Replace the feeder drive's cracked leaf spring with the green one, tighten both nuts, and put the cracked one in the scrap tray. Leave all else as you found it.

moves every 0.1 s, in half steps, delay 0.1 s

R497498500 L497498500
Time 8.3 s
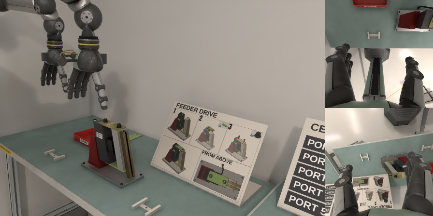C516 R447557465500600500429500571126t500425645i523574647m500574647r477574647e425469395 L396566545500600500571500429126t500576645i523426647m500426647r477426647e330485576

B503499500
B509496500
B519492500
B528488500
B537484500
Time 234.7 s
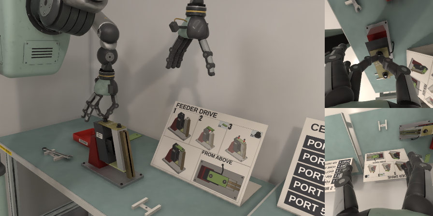C516 R523530476500600500429500571126t500425645i523574647m500574647r477574647e500443406 L448589528497600502587502550000t500507643i523420644m500493646r477420644e418489585

L497486500t500483490i500501500m500530480r500501501
L493494499500500497500t500482490i500501501m500531480r500502501e496490502
L497498500500500500500i500502501e500500500
Lr500502501
hold
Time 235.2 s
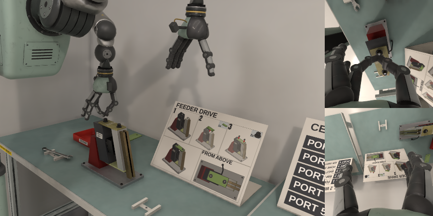C516 R522530476500600500429500571126t500425645i523574647m500574647r477574647e500443406 L448587528500600501587499550000t500506643i523421645m500495645r477421645e416486586

hold
Lr500501500
Lt500486492m500527484
Lt500491497i500498499m500520489r500498499
Lt500513507i500490495m500497503r500489494
Lt500546509i500486492m500460508r500486492
Lt500561504i500486492m500438503r500480487
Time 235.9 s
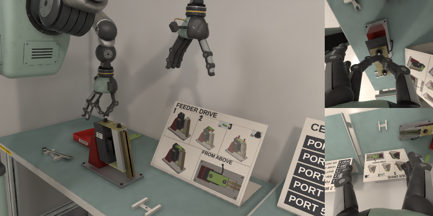C516 R523530476500600500429500571126t500425645i523574647m500574647r477574647e500443406 L448587528500600501587500550000t500508644i523420644m500494646r477420644e416486586

Lt500553499i500487491r500486491
Lt500537493i500488491m500465494r500490493
Lt500521493i500491493m500481494r500494495
Lt500511496
Lm500496498
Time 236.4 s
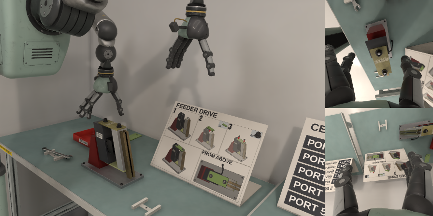C516 R523530476500600500429500571126t500425645i523574647m500574647r477574647e500443406 L448587528500600501587500550119t500569647i523400631m500432649r477400631e416486586

L497500500500502500500t500499498m500503499
L496500499500506500500t500495499m500508500e504486495
L496498499500512500500t500492499m500510500e505472491
L497498500500516500500t500490500m500511500
L497498500500524500500t500490500m500511500
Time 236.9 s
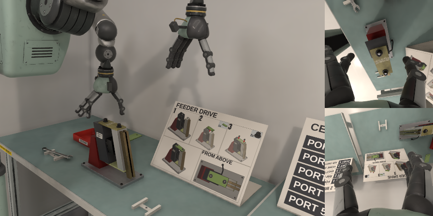C516 R523530476500600500429500571126t500425645i523574647m500574647r477574647e500443406 L448587528500600501589500546116t500568645i523397629m500435647r477397629e417483585

L497498500498530499500t500492500m500511500e500488497
L497500500498532499500t500494500m500511500
L497500500500534500500t500494500m500511500
L497500498500534500500t500494500m500511496
L497500498500532500500t500492499m500511491
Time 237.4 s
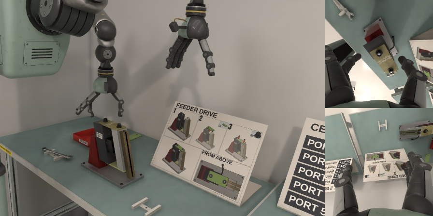C516 R523530476500600500429500571126t500425645i523574647m500574647r477574647e500443406 L448587528500600501598500520088t500557646i523397629m500451647r477397629e417480584

L497500500500532500500t500491499m500511487
L498498503498534499500t500491498m500510487e496504505
L496498502498534499500t500491495m500510492
L496500502500532500500t500491492m500510496
L497502500501532498500t500491490m500510499
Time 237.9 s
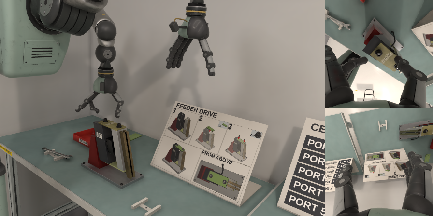C516 R523530476500600500429500571126t500425645i523574647m500574647r477574647e500442406 L448588528500600500599500489060t500546644i523397629m500469632r477397629e417480584

L498500499501534498500t500490487m500506499
L497500498500534500500t500490491m500505500
L496498499500532500500t500491494m500503500
L496498502498532499500t500493498
L496498502498534499500t500494500
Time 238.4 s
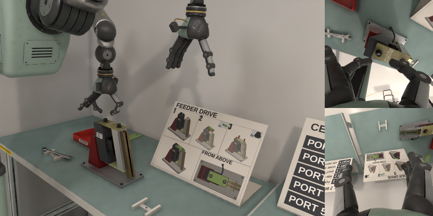C516 R523530476500600500429500571126t500425645i523574647m500574647r477574647e500443406 L448588528500600500591500459035t500531629i523397629m500478631r477397629e418479583

L497498500500532500500t500493501m500501500
L496500499500532500500t500497500m500503499r500501501
L498502499500534500500t500500501m500501500r500500501
L497502500500534500500t500498500
L497502500500532500500t500499499m500502499
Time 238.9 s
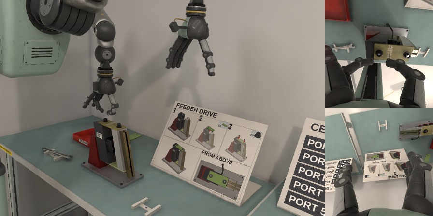C516 R523530476500600500429500571126t500425645i523574647m500574647r477574647e500443406 L448588528500600500574499432025t500524629i523397629m500481630r477397629e418477583

L497502500500532500500t500497499m500499500
L497500500500532500500t500498500r500499499
L497500500500534500500
L497500500500534500500
L497502500500532500500
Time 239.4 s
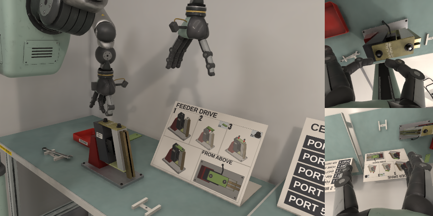C516 R523530476500600500429500571126t500425645i523574647m500574647r477574647e500443406 L448589528500600500549500413024t500522629i523397629m500480630r477399630e418476582

L497502500500532500500
L496502499500532500500
L496502499498534499500
L496502499498534499500
L497500500501528498500
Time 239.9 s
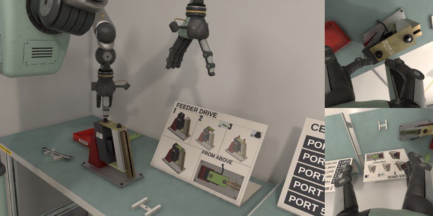C516 R523530476500600500429500571126t500425645i523574647m500574647r477574647e500443406 L448590528500600499519499402024t500522629i523397629m500480630r477399630e419475581

L497500500501522498500
L497500500500516500500
L497500500500510500500
hold
hold
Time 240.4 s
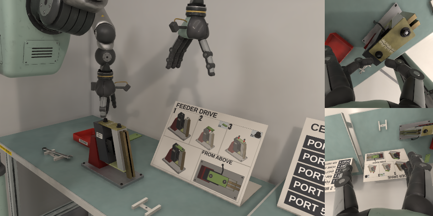C516 R523530476500600500429500571126t500425645i523574647m500574647r477574647e500443406 L448590528500600500500500400024t500522629i523397629m500480630r477399630e419474581

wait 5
L497500500
L497504500
L497508500
L497510500
L497512500e504504495
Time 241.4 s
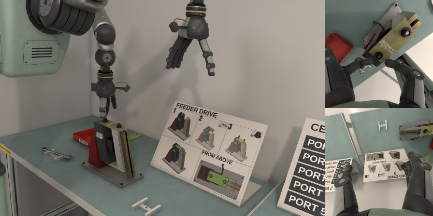C516 R523530476500600500429500571126t500425645i523574647m500574647r477574647e500443406 L448591528500600500500500400024t500522629i523397629m500480630r477399630e419475580

L497512500
L496510499
L496508499
L496508499
L497508500
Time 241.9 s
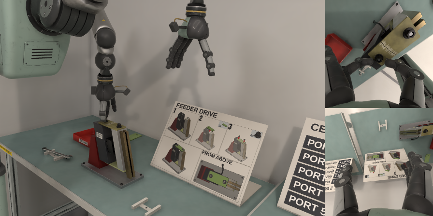C516 R523530476500600500429500571126t500425645i523574647m500574647r477574647e500443406 L448594528500600500500500400024t500522629i523397629m500480630r477399630e420476580

hold
L498502499
hold
hold
hold
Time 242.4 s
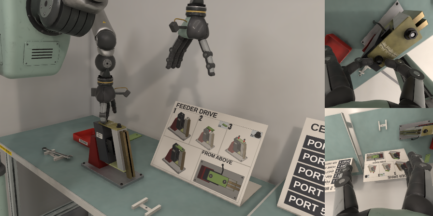C516 R523530476500600500429500571126t500425645i523574647m500574647r477574647e500443406 L448596528500600500500500400024t500522629i523397629m500480630r477399630e421478580

Lt500497500m500503500
Lt500495500m500505500
hold
Lt500496500m500505500
Lt500497500m500504500
Lt500497500m500499500
L496498499t500497497i500501501m500507496r500500499
Lt500493494i500504504m500514491r500503502
Lt500491493i500507506m500519489r500506505
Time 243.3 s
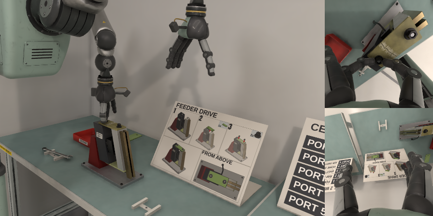C516 R523530476500600500429500571126t500425645i523574647m500574647r477574647e500443406 L448596528500600500500500400015t500517630i523398629m500484631r477399631e421478580

Lt500491494i500508506m500517490r500506505
Lt500490494i500507505m500517490r500505504
Li500506505m500517491r500504503
Lt500491494i500507504m500516491
Lt500491495i500507504m500515492
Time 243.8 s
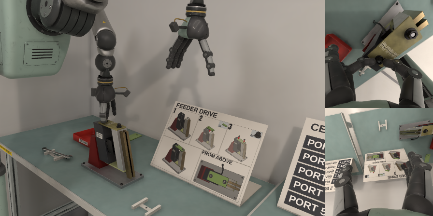C516 R523530476500600500429500571126t500425645i523574647m500574647r477574647e500443406 L448596528500600500500500400014t500517629i523407637m500485631r477408638e421478580

Li500507504r500502501
Lt500492495i500507504m500514492
Li500507504
L496498499500488500500m500513493r500503501
L496500499500466500500t500493496r500504502
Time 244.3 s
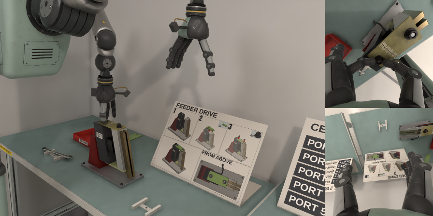C516 R523530476500600500429500571126t500425645i523574647m500574647r477574647e500443406 L448596528500600500500500400014t500517629i523418643m500485631r477412640e421478580

L496500499500438500500i500502501r500505503
L496498499500414500500r500506503
L496498499500400500500
L496500499500398500500
L496500499500398500500i500501500r500503501e494522511
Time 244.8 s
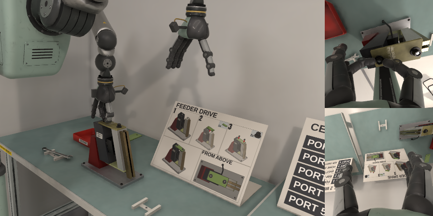C516 R523530476500600500429500571126t500425645i523574647m500574647r477574647e500443406 L448596528500600500558500419014t500517629i523421645m500485631r477419644e419482582

L497500500500396500500
L497500500500396500500
L497500500500396500500
L497500500500398500500
L497500500500398500500e496520505
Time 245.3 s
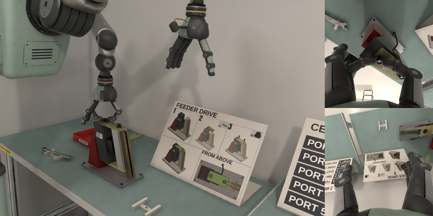C516 R523530476500600500429500571126t500425645i523574647m500574647r477574647e500443406 L448596528500600500600500503014t500518629i523422645m500485631r477422645e417489585

L497500500500398500500
L497500500500398500500
L496500502500398500500e500500500
Re502500504 L496500502500398500500e502490497
L498500503500408500500
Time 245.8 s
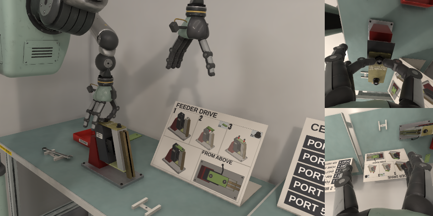C516 R523530476500600500429500571126t500425645i523574647m500574647r477574647e501442406 L448596528500600500555500584014t500518629i523422645m500486631r477422645e416493586

L499498502500426500500
L499498502500452500500
L499498502500480500500
hold
hold
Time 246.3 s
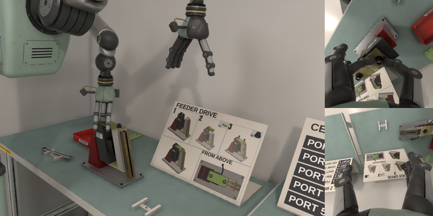C516 R522530476500600500429500571126t500425645i523574647m500574647r477574647e500443406 L448596528500600500500500600014t500517629i523422645m500485631r477422645e416495587

Lt500497498m500506497
Lt500499500m500501500
Lt500501500m500499500
hold
Lt500502500m500499500
Lt500503500m500498500
Lt500504500m500496500
Lt500503500i500493497r500493497
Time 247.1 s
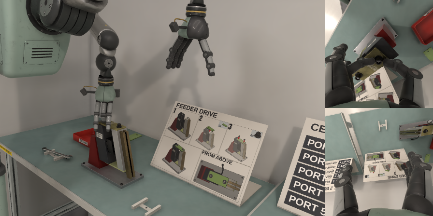C516 R523530476500600500429500571126t500425645i523574647m500574647r477574647e500443406 L448596528500600500500500600017t500519629i523422645m500484631r477422645e416495587

Lt500501500i500485491r500485491
Li500481489r500484490
L497498500500512500500i500487491m500500499r500485490
L496500499500534500500i500489492r500488492
L496500499500562500500i500493494r500492494e505484494
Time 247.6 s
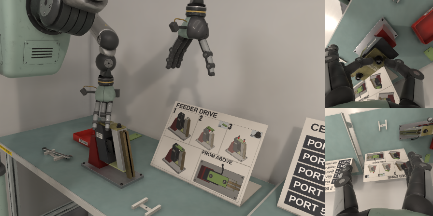C516 R523530476500600500429500571126t500425645i523574647m500574647r477574647e500443406 L448596528500600500504500600023t500521629i523405635m500480631r477406636e416495587

Re502500504 L496500499500586500500r500495496
L497498498500600500500
L497498500501600498500
L496502502500604500500
L497496500498604499500
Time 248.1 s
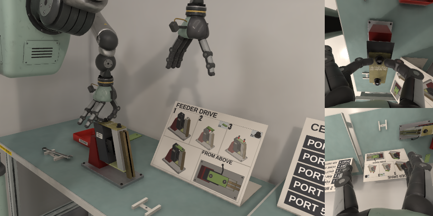C516 R523530476500600500429500571126t500425645i523574647m500574647r477574647e500443406 L448596528500600501573499569022t500521629i523398629m500481630r477397629e418489585

L497498500498602499500
L497498500500604500500
L498498499500602500500e509472485
L498498499500604500500
L496498499500602500500
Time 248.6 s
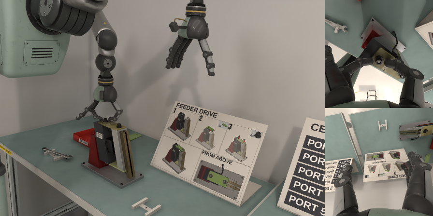C516 R523530476500600500429500571126t500425645i523574647m500574647r477574647e500443406 L448596528500600500597500478022t500521629i523398629m500481630r477397629e419483582

L497498500500602500500
L497498500498602499500
L497498500498602499500e506472482
L497498500500602500500
L497498500501604498500
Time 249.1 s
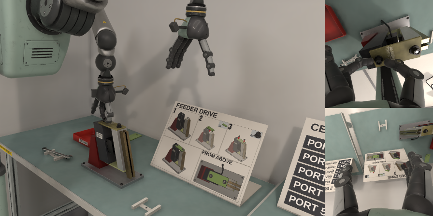C516 R523530476500600500429500571126t500425645i523574647m500574647r477574647e500443406 L448596528500600499537499407022t500521629i523398629m500481630r477397629e421476578

L498498499500602500500
L497498500500604500500
L496498502500592500500
L496498499498576499500
L496498499500550500500e504486488
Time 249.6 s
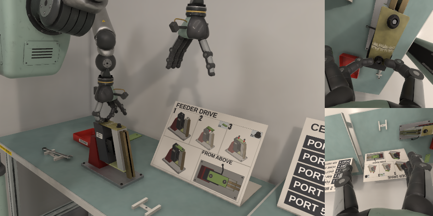C516 R523530476500600500429500571126t500425645i523574647m500574647r477574647e500443406 L448596528500600500447500415022t500521629i523398629m500481630r477397629e423469573

L497500500500522500500
hold
hold
L497498500
Lt500497500m500503500
Lt500495500m500505500
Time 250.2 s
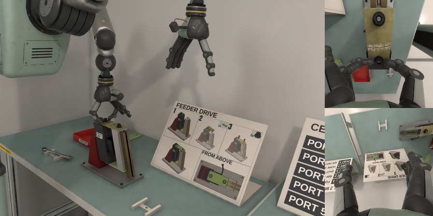C516 R523530476500600500429500571126t500425645i523574647m500574647r477574647e500443406 L448596528500600500429499430022t500521629i523398629m500481630r477397629e423468572

hold
Lt500496500m500505500
Lt500497500m500500501
Lt500499498i500501501m500504498r500501501
Lt500495496i500504504m500511494r500504503
Lt500491494i500506505m500516490r500507506
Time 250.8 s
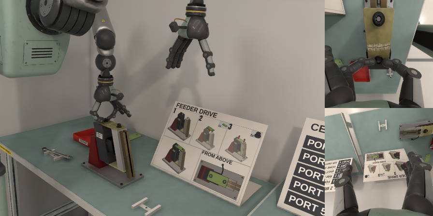C516 R523530476500600500429500571126t500425645i523574647m500574647r477574647e500443406 L448596528500600500429500429013t500516629i523398630m500486630r477398629e423468572

L496498499500486500500t500492495i500506505m500514492
L496498499500464500500t500492496i500506505m500513493r500506505
L496498499500438500500t500493497i500506505m500512494r500506505
L496498499500414500500t500494497i500507505m500511495r500507505
L497498500500400500500t500495497m500510495e494522518
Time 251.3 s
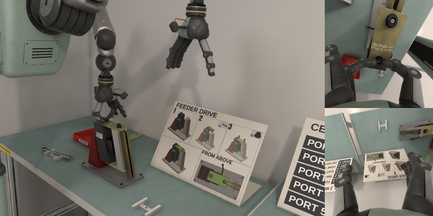C516 R523530476500600500429500571126t500425645i523574647m500574647r477574647e500443406 L448596528500600500458500409010t500515628i523406637m500487630r477406637e423470574

L497498500500400500500t500496498m500509496
L497498500500398500500i500504502m500508496
L497498500500396500500t500497498i500505503m500507496
L497498500501396498500i500505503m500507497e493524515
L498498499501396498500t500497499i500505503m500506497
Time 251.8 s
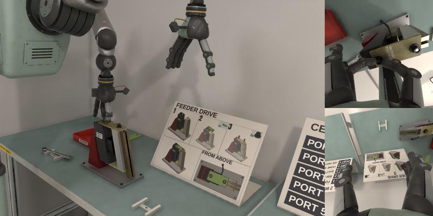C516 R523530476500600500429500571126t500425645i523574647m500574647r477574647e500443406 L448595528500600499550500413010t500515628i523414642m500488630r477414642e421476579

L497498498500396500500t500497499
L498498499500398500500i500502501
L498500499500396500500e496522512
L498500499500398500500t500498499m500505497
L498498499500396500500
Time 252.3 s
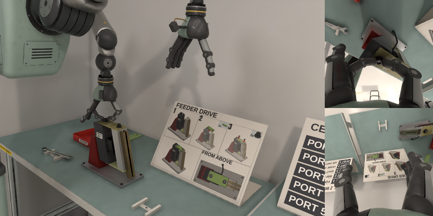C516 R523530476500600500429500571126t500425645i523574647m500574647r477574647e500443406 L448595528500600500600500492011t500515629i523418644m500487630r477414642e419483583

L497498500500396500500m500506497
L497498500501398498500e495520506
L498500499501396498500t500497499m500507497
L498498499500396500500
L498498499499398502500i500501500m500507496
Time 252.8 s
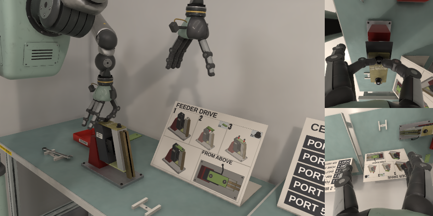C516 R522530476500600500429500571126t500425645i523574647m500574647r477574647e500444406 L448595528501600500562499578011t500515629i523418644m500487630r477414642e417490585

L500500500500408500500
L499500502500424500500e499512502
Re504494505 L497498500500452500500i500502501m500506497
L497500500500480500500
Lt500498499i500502501m500504498
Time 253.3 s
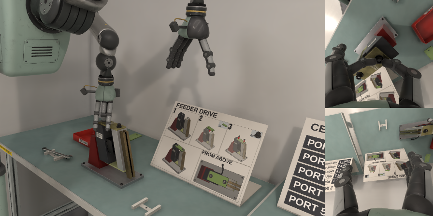C516 R523531476499600500429500571126t500425645i523574647m500574647r477574647e501442406 L449595528500600500501500600010t500515629i523420644m500488629r477414642e416494587

Lt500497499m500506498
Li500501500m500506497
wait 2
Lt500498499m500503499r500499499
Lt500500499m500501500r500499500
Lt500501500m500499500
Lt500501500
Lt500501500m500499500
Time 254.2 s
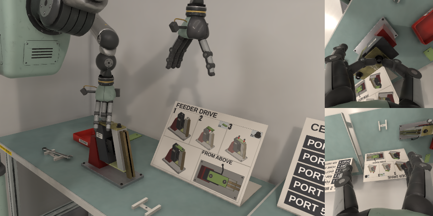C516 R523530476500600500429500571126t500425645i523574647m500574647r477574647e500443406 L449595528500600500500500600011t500516629i523422645m500487630r477415642e416495587

Lt500502500i500498499m500498500
Lt500505501m500495500r500501501
Lt500505500m500495500r500501501
Lt500503500i500492496r500494496
Li500487493r500489492
Li500486492r500491493
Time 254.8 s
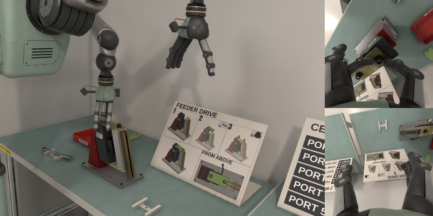C516 R523530476500600500429500571126t500425645i523574647m500574647r477574647e500443406 L449595528500600500500500600021t500521629i523419644m500482630r477413641e416495587

Li500487491r500494496
L496498499500512500500i500489492r500491493
L494500501500536500500i500492493
L494500501500562500500r500493494
L496500499500584500500i500498498e506478492
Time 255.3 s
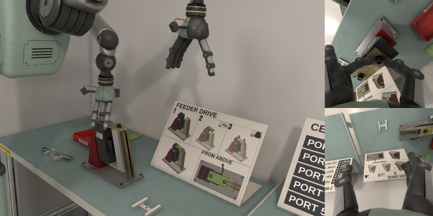C516 R523530476500600500429500571126t500425645i523574647m500574647r477574647e500443406 L448595528500600500512500599022t500521629i523399631m500481630r477401633e416494587

Re502500504 L497498500501598498500r500498498
L497496500501604498500i500498498
L498496499500602500500i500496496
L496502499499604502500
L497498500500604500500i500496496
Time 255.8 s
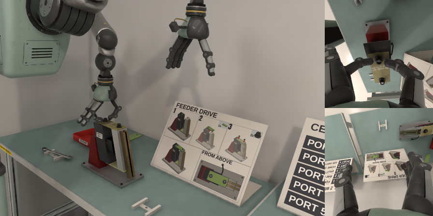C516 R523530476500600500429500571126t500425645i523574647m500574647r477574647e500443406 L448595528500600500585499553022t500521629i523402633m500481630r477398629e418488584

L497498500500604500500
L496498499500602500500
L497498500498604499500e506472489
L497498500498602499500
L497498500500602500500i500496496
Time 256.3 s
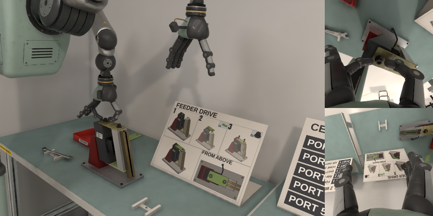C516 R523530476500600500429500571126t500425645i523574647m500574647r477574647e500443406 L448595528500600500591500459022t500521629i523402633m500481630r477397629e420481582

L497500500500604500500
L497498500501602498500
L496498499500604500500e505472481
L497498500500602500500i500496496
L497498500500602500500
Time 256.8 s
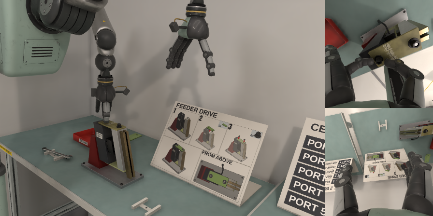C516 R523530476500600500429500571126t500425645i523574647m500574647r477574647e500443406 L448595528500600500518500402022t500521629i523402633m500481630r477397629e422474577

L497498500500604500500
L497498500498594499500e506476482
L497498500500574500500i500496496
L497498500500548500500
L497498500500522500500
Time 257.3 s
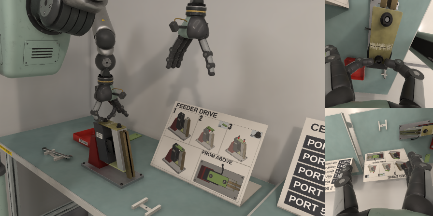C516 R523530476500600500429500571126t500425645i523574647m500574647r477574647e500443406 L448595528500600500436500423022t500521629i523402634m500481630r477397629e423468572

hold
hold
Lt500498500i500495495m500501500
Lt500495500m500504500
hold
Lt500496500m500504500
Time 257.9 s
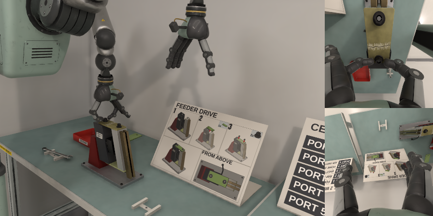C516 R523530476500600500429500571126t500425645i523574647m500574647r477574647e500443406 L448595528500600500429500429020t500519629i523402634m500482630r477397629e423467572

Lt500497500m500504500
Lt500502500m500501500
Lt500498499i500496497m500505498r500502502
Lt500495496i500499499m500510494r500506505
L496500499500496500500t500491495i500503503m500514492
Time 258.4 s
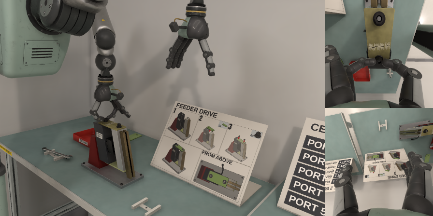C516 R523530476500600500429500571126t500425645i523574647m500574647r477574647e500443406 L448595528500600500429500429012t500516628i523401632m500487630r477398630e423467572

L496500499500476500500t500493496i500507505m500512493r500506505
L496498499500452500500t500494498i500506505m500511495r500506505
L496498499498426499500t500495498i500507505m500510495r500506505
L497498500498406499500t500496498i500507504m500509496r500507505
L497498500500398500500t500497499i500505503m500508497
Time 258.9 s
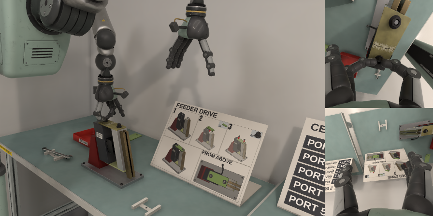C516 R523530476500600500429500571126t500425645i523574647m500574647r477574647e500443406 L448595528500600499466499406008t500514628i523408638m500488629r477407637e422470575

L497500500500398500500i500505503m500507497e497522513
L497498500500398500500t500498499i500507504m500505497r500503502
L497498500500396500500i500506503m500504498r500504502
L497500500500396500500t500499499i500503502r500503502
L497500500500396500500i500501500m500503498r500501500
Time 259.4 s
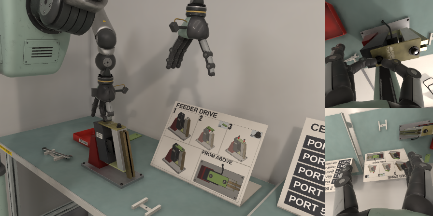C516 R523530476500600500429500571126t500425645i523574647m500574647r477574647e501442406 L448595528500600499557499418009t500515628i523418643m500488630r477414641e420476580

L497500500500394500500t500499500i500499499
L497500500500394500500i500499499r500499499e497522508
L496500499500396500500m500504498r500501500
L497500500502398501500t500497499i500501500m500505498r500503502
L497500500500398500500i500503501r500505502
